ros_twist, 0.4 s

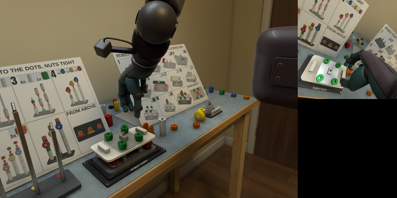R 452 103 138, 0 0 -100, 98 -21 0, 37, tips 15 21 124, 24 72 126, 7 72 125, -10 41 66, -21 39 59. Base. Camera 52 398 329, 71 -63 -31, -68 -73 -6

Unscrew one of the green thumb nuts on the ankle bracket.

twist: {linear: {x: 0.020, y: 0.027, z: 0.008}, angular: {x: 0.01, y: -0.01, z: -1.49}}
gripper: {position: 0.017}
thumb: {thumb_x: 0.000, thumb_y: 0.020, thumb_z: -0.004}
index: {index_x: 0.000, index_y: -0.011, index_z: -0.003}
middle: {middle_x: 0.000, middle_y: -0.009, middle_z: -0.003}
ring: {ring_x: 0.000, ring_y: 0.000, ring_z: -0.003}
little: {little_x: 0.000, little_y: 0.000, little_z: 0.000}
cmd_vel: {linear: {x: 0.000, y: 0.000}, angular: {z: 0.000}}
